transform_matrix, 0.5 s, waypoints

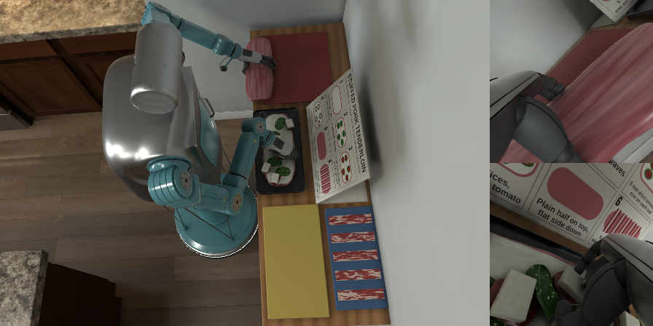R 372 2 883, 0 0 -100, 86 -51 0, 26, tips 16 18 107, 16 76 107, 6 43 73. L 332 430 862, 27 -6 -96, -95 16 -28, 96, tips 16 21 118, 22 -111 121, 2 -107 122. Base. Camera 288 -636 2367, -4 39 -92, 99 -11 -9
right matrix: 0.508 0.861 0.002 0.372 0.861 -0.508 0.001 0.002 0.001 0.001 -1.000 0.883; gripper: 0.026; thumb: 0.016 0.018 0.107; index: 0.016 0.076 0.107; middle: 0.006 0.043 0.073
left matrix: -0.169 -0.948 0.271 0.332 -0.985 0.160 -0.058 0.430 0.012 -0.277 -0.961 0.862; gripper: 0.096; thumb: 0.016 0.021 0.118; index: 0.022 -0.111 0.121; middle: 0.002 -0.107 0.122
base: 0.000 0.000 0.000

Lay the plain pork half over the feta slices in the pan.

right matrix: 0.504 0.864 -0.003 0.371 0.864 -0.504 0.002 0.002 0.000 -0.003 -1.000 0.881; gripper: 0.017; thumb: 0.017 0.023 0.106; index: 0.017 0.067 0.107; middle: 0.006 0.043 0.074
left matrix: -0.169 -0.948 0.270 0.332 -0.986 0.160 -0.056 0.430 0.010 -0.276 -0.961 0.864; thumb: 0.015 0.017 0.120; index: 0.022 -0.108 0.122; middle: 0.003 -0.095 0.123
base: 0.000 0.001 0.001
